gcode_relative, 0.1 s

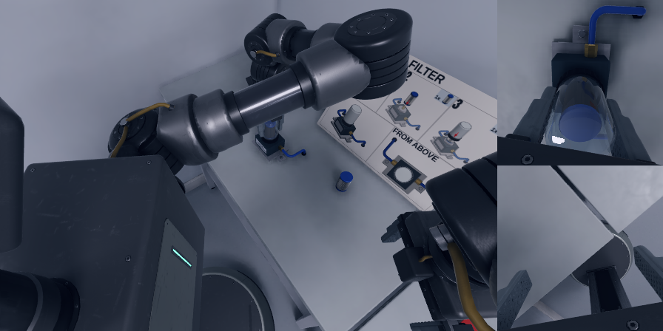R 454 42 1110, 0 0 -100, 0 -100 0, 110. L 299 505 936, 1 0 -100, 94 34 1, 51. Base. Camera 248 -18 1524, -3 56 -83, 100 -4 -6

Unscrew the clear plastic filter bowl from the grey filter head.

T2 G91 G1 X0.3 Y0.1 Z0.1 A0.1 B0.1 C8.7 S43.7
